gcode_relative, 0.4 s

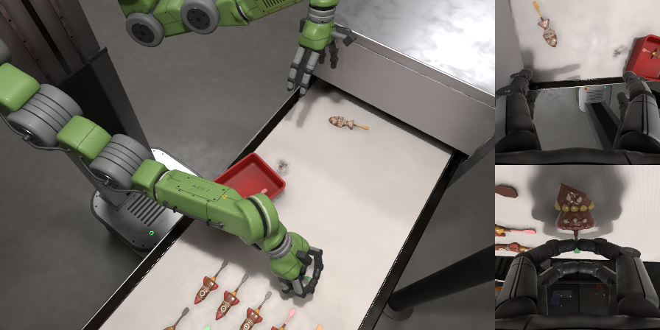R 801 -57 41, 56 10 -82, -18 98 0, 0, tips 18 -8 131, 18 7 131, -18 6 131, -18 -6 131. L 536 343 186, 14 -15 -98, -5 -99 14, 126, tips 18 74 147, 18 -74 147, -18 -74 147, -18 74 147. Camera 788 -274 844, -30 40 -87, 80 60 0

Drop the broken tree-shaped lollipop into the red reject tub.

T1 G91 G1 X-0.5 Y0.2 Z43.4
T1 M100 (thumb) 0.0 3.0 -2.5
T1 M100 (index) 0.0 -3.3 -2.8
T1 M100 (middle) 0.0 -3.1 -2.0
T1 M100 (ring) 0.0 3.1 -2.1
T2 G91 G1 X0.0 Y0.1 Z0.0
